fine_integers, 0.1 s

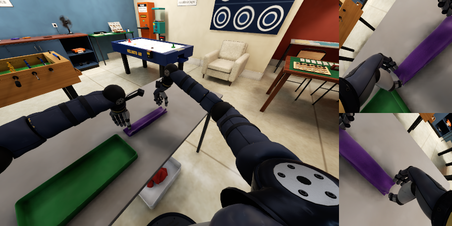R 656 -262 55, -21 -13 -97, 83 51 -24, 36, tips 15 21 124, 21 72 125, 4 72 125, -12 73 121, -28 75 109. L 574 -28 54, -25 -3 -97, -96 -13 25, 36, tips 15 -21 124, 21 -72 125, 4 -73 125, -12 -73 121, -27 -75 110. Base. Camera 124 -39 488, 67 -34 -66, -46 -89 0
65556,-26151,5503,-14707,-26224,3273,3621,1519,2082,12401,2089,7210,12495,385,7197,12513,-1230,7274,12135,-2764,7523,10916,57398,-2811,5383,22202,-19350,-2493,3590,1526,-2142,12437,2061,-7200,12519,400,-7263,12542,-1234,-7266,12149,-2735,-7464,10959,0,0,0

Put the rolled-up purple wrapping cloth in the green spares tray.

65623,-26073,5479,-14722,-26234,3266,3640,1526,2092,12402,2086,7216,12493,388,7203,12509,-1227,7279,12132,-2756,7530,10913,57483,-2765,5317,22220,-19338,-2482,3629,1520,-2153,12437,2064,-7185,12517,402,-7281,12548,-1231,-7271,12146,-2807,-7469,10961,25,-2,-2
